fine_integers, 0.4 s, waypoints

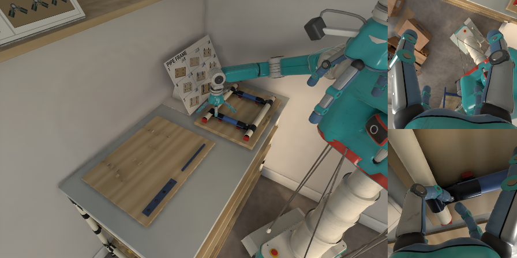R 256 -622 848, -3 6 -100, 51 86 3, 15, tips 0 -14 111, 96 0 108, 0 14 111, -96 0 109. L 417 -18 1390, 0 0 -100, 0 -100 0, 126, tips 0 73 123, 73 0 123, 0 -73 123, -73 0 123. Base. Camera 770 129 1616, -33 -64 -70, -89 45 0
25591,-62217,84830,-8231,-29792,-760,1515,0,-1408,11147,9617,0,10825,0,1447,11121,-9608,0,10868,41721,-1768,139045,-31400,4,60,12610,0,7271,12312,7280,0,12308,0,-7279,12309,-7280,0,12308,0,0,0

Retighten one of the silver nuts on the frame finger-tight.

25322,-62580,84719,-8339,-29760,-761,413,0,-810,11151,9581,0,10877,0,947,11121,-9636,0,10843,41752,-1764,139030,-31400,4,70,12610,0,7273,12311,7281,0,12307,0,-7280,12308,-7280,0,12308,2,-13,-3
